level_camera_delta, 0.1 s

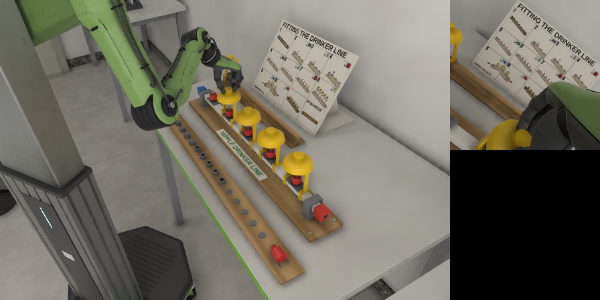R -29 599 1058, 0 100 0, 86 0 52, 20, tips 14 28 124, 23 63 125, 6 64 125, -10 43 56. Base. Camera 786, -4 63 77, 100 7 0

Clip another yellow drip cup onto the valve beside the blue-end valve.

R500506499501500501485t501514496i499492497m501494498r500500500 B500500500
